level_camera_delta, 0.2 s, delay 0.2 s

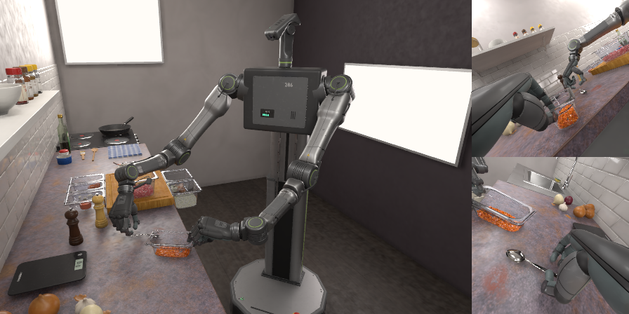R -416 702 1137, 19 98 -4, -12 -1 -99, 10, tips 21 36 128, 21 76 130, 8 52 88, -12 49 76, -26 46 70. L -158 659 1008, -70 71 12, 71 71 -4, 0, tips 19 -45 148, 20 -65 149, 7 -53 74, -12 -51 67, -26 -50 60. Camera 722, 0 32 95, 100 0 0

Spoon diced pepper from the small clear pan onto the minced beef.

R497496501505507521501t500500500i500500500m500500500r500499503l501501500 L500500500500500500500t501492498i502511496m500501501r500501500l501501500
